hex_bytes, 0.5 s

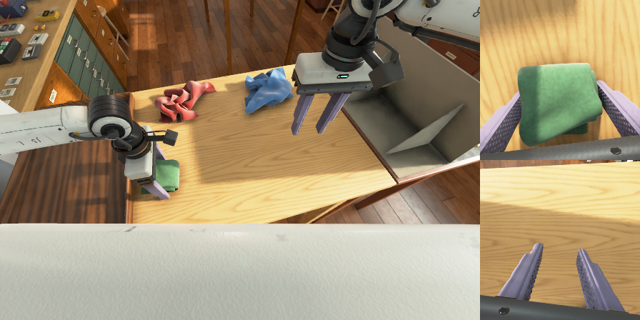R 161 335 283, 0 100 0, -100 0 -8, 49. L -228 501 227, 0 100 0, 21 0 -98, 101. Base. Head 0 60. Camera 513, 0 87 50, 100 0 0

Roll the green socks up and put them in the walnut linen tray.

8008008008008008009D57F680180080080080060E800800800800800
